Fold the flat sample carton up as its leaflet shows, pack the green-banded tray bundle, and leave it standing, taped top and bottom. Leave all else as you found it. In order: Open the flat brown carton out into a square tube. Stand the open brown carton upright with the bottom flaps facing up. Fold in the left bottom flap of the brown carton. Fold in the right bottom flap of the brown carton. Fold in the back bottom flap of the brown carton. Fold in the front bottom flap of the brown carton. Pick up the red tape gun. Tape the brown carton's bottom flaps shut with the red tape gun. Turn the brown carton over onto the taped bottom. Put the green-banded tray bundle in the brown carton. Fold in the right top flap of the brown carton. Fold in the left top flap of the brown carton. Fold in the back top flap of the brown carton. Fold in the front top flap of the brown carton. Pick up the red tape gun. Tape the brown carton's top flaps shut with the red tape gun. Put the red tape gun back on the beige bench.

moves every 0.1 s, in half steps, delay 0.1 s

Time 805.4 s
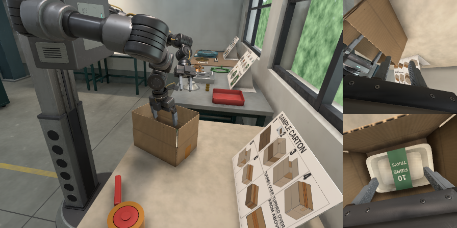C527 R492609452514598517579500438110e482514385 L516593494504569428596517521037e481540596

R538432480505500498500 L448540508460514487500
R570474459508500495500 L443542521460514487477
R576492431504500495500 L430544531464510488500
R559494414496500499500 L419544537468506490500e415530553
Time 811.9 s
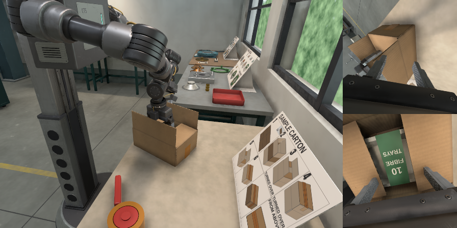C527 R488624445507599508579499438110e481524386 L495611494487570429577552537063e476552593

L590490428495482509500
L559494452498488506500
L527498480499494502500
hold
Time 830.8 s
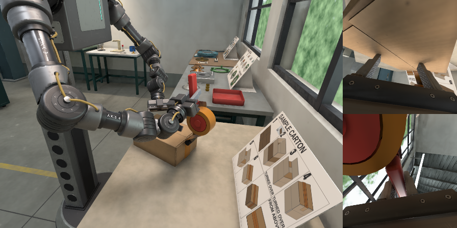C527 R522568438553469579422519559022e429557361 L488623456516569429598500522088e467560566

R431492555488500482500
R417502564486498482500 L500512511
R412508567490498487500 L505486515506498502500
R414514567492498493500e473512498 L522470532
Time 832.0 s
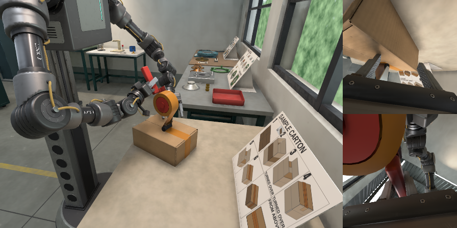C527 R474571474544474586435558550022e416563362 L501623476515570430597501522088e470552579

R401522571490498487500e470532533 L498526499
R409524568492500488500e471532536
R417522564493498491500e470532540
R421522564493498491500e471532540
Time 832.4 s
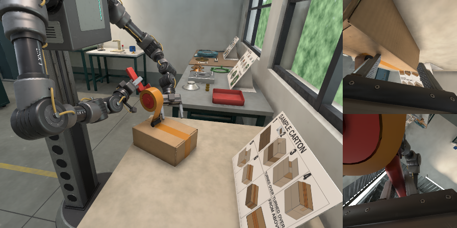C527 R456575488541477588442568545022e410569368 L501624475514569429597503523088e469553579

R423520560492498493500e469530542
R430516554494500493500e470526540
R439512547495500496500
R447514542496500494500
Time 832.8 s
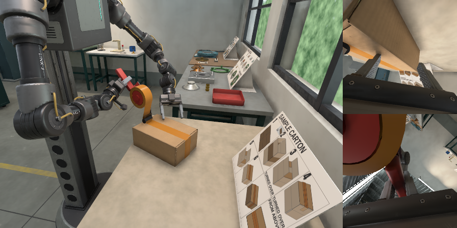C527 R441578498539479590447574541022e405574376 L501624475514569429597503523088e469553579

R455520538496498494500
R468526528496500494500
R483528517494500493500
R499528502494500493500
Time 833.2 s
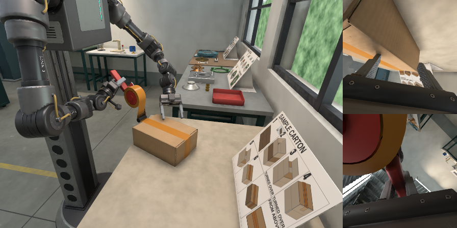C527 R434583504538480590449577539022e401577381 L501624475514569429597503523088e469553579

R520520488496500494500
R525510484
R520502488497500497500
hold
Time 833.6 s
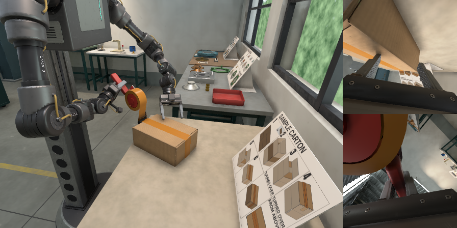C527 R436586503538480591448577538022e402576380 L501624475514569429597503523088e469553579

hold
hold
R495500507
R483500517
R478516519495502492500
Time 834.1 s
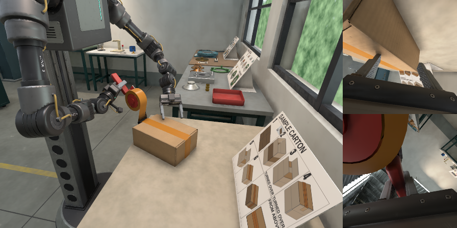C527 R435586503538481590450578538022e401577381 L501624475514569429597503523088e469553579

R487530510496500494500
R509530493
R529516481
R529506481
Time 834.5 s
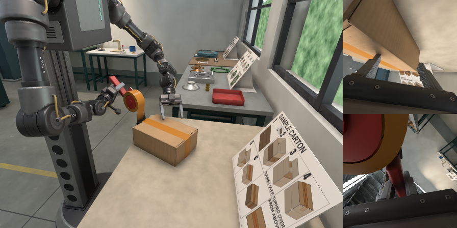C527 R434590504538481591452580537022e401577382 L501624475514569429597503523088e469553579

hold
R496500505
R483500515e496504511
R482514514e494506515
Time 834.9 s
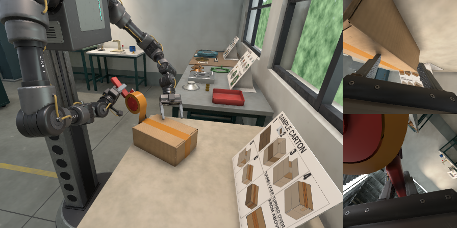C527 R435591504538481591451579537022e400577383 L501624475514569429597503523088e469553579

R493528506e498504512
R514526491e506500500
R531510480
R531500480
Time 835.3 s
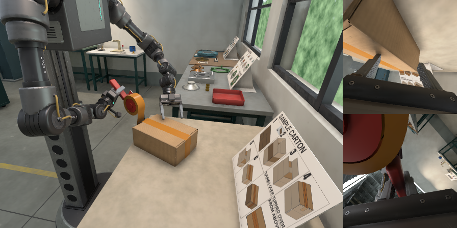C527 R434595504538481591452580537022e401577383 L501624475514569429597503523088e469553579

R525494484502500501500
R535482477507502509500
R549466468514502520500
R558456460520502527500
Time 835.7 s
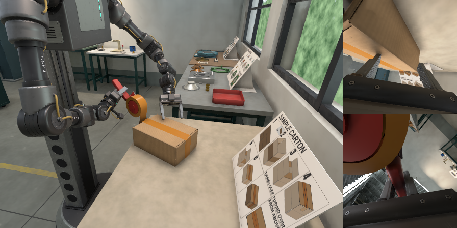C527 R438592501539479590445573541022e402576381 L501624475514569429597503523088e469553579

R558458462520502525500
R539474472514502514500
R517488489
R489496511495502492500
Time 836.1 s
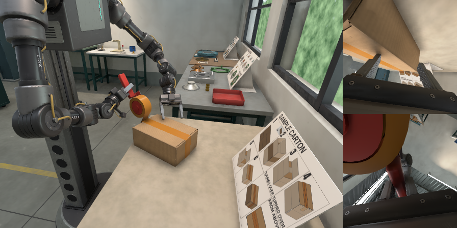C527 R446586495543474587433556549022e401575378 L501624475514569429597503523088e469553579

R469494524492500488500
R455474523490492487500
R456454513492486488500
R473460502495488492500
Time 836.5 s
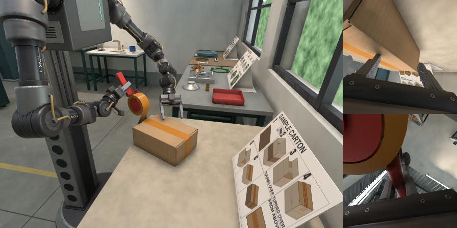C527 R440583499539476589436562545022e401575377 L501624475514569429597503523088e470553579

R489482500498494495500
hold
hold
hold
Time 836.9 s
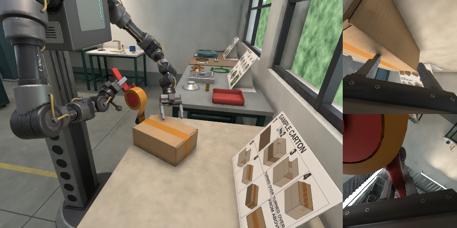C527 R437579499535476591436564542022e402574376 L501624475514569429597503523088e469553579

hold
R504498500
R506500500
hold
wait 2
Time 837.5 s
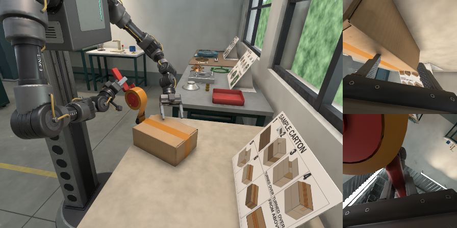C527 R438579499535476590436564542022e403574376 L501624475514569429597503523088e469553579

R490470487496488494500e529482470 L503490514
R479444470494476489500e550462442 L505456526
R486440443491468484500e569438417 L509422531
R498460422492468482500e565424410 L508406540503500497505
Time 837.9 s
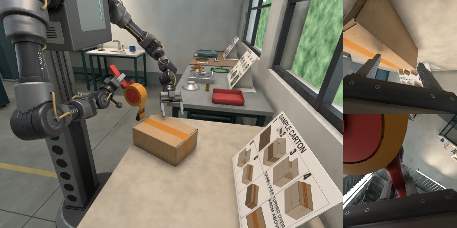C527 R435571494523478595434568532022e410568367 L502616479515570431597501523088e471549584

R516492410486484480500e538426414 L516400543506498500500
R526518411479502477500e506436425 L529396541507496505507
R535536411475516475500e484444431 L537394538510496508500
R540542408473520476500e475446439 L537392538510494508505
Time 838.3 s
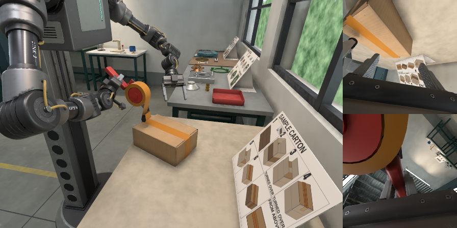C527 R439573476518487598443580521022e413555351 L507597487515574434597502525095e476536592

R542550403473522481500e471448443 L532392538512494507500
R542558403473520487500e471452452 L527392541512492507505
R544568410474520494500e478462463 L522386543512492507500
R551574419477518499500 L519382546512490507505
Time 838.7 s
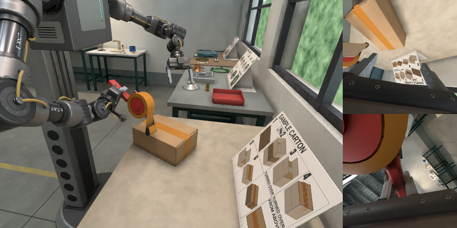C527 R447584458530502595452587513022e407546341 L513576495515579441595504530105e483520595

R559576426477516504500 L516382543513490505500
R567572432477516508500 L514388540513488505500e524402505
R577564435476518517500 L513388537514488503500e522398498
R584554438475518520500 L509388538514486503500e514386501
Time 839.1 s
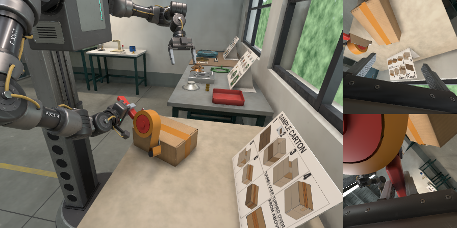C527 R460598444540518590447584507022e408543339 L516553503518584449592504538110e487501597

R588540446474516522500e515484495 L500386539514486501500e505366504
R585532452473516524500e540476496 L493396540514486501500e493362508
R582522461475516527500 L491430529511490500500e491406507
R583512464475516527500 L494468515e495460502
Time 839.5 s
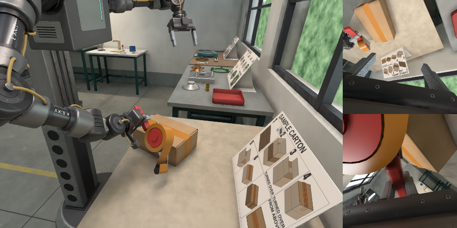C527 R477605434544538581433574502022e415539338 L515534510522588458589500546110e487478598

R584508472474514528500 L499496504e500494500
R586506478474514528500 Le501498498
R589502487474514528500
R588498494476512529500
